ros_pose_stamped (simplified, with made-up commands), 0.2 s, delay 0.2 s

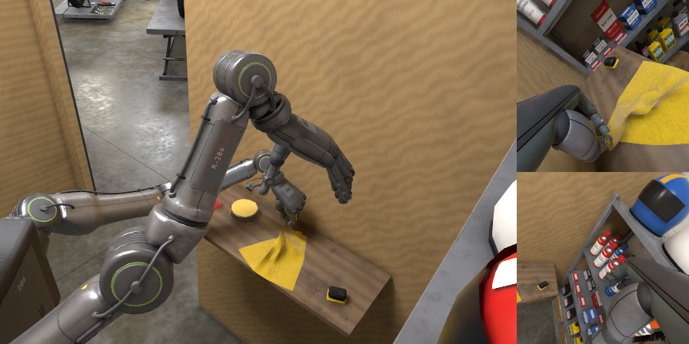R 709 16 631, 0 0 -100, 100 0 0, 114, tips 18 -13 147, 25 124 148, 5 125 149, -15 125 145, -33 123 122. L 820 504 84, 13 12 -98, -68 73 0, 0, tips 18 -46 147, 20 -64 148, 8 -54 74, -12 -51 67, -26 -49 61. Camera 550 -547 1081, 11 80 -59, 99 -10 6
right_pose: {position: {x: 0.7094, y: 0.0159, z: 0.6307}, orientation: {x: 0.707, y: 0.707, z: -0.002, w: 0.000}}
right_gripper: {position: 0.1142}
right_thumb: {thumb_x: 0.0177, thumb_y: -0.0127, thumb_z: 0.1470}
right_index: {index_x: 0.0251, index_y: 0.1241, index_z: 0.1484}
right_middle: {middle_x: 0.0047, middle_y: 0.1246, middle_z: 0.1491}
right_ring: {ring_x: -0.0149, ring_y: 0.1251, ring_z: 0.1447}
right_little: {little_x: -0.0334, little_y: 0.1229, little_z: 0.1224}
left_pose: {position: {x: 0.8197, y: 0.5038, z: 0.0838}, orientation: {x: -0.364, y: 0.927, z: 0.035, w: 0.082}}
left_gripper: {position: 0.0000}
left_thumb: {thumb_x: 0.0184, thumb_y: -0.0455, thumb_z: 0.1469}
left_index: {index_x: 0.0196, index_y: -0.0640, index_z: 0.1482}
left_middle: {middle_x: 0.0078, middle_y: -0.0538, middle_z: 0.0744}
left_ring: {ring_x: -0.0120, ring_y: -0.0512, ring_z: 0.0666}
left_little: {little_x: -0.0260, little_y: -0.0495, little_z: 0.0605}

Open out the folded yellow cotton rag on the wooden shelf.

right_pose: {position: {x: 0.7104, y: 0.0142, z: 0.6302}, orientation: {x: 0.707, y: 0.707, z: -0.002, w: 0.000}}
left_pose: {position: {x: 0.7862, y: 0.5585, z: 0.0299}, orientation: {x: -0.363, y: 0.928, z: 0.034, w: 0.076}}
left_thumb: {thumb_x: 0.0184, thumb_y: -0.0521, thumb_z: 0.1448}
left_index: {index_x: 0.0207, index_y: -0.0582, index_z: 0.1461}
left_ring: {ring_x: -0.0126, ring_y: -0.0508, ring_z: 0.0663}
left_little: {little_x: -0.0251, little_y: -0.0485, little_z: 0.0611}
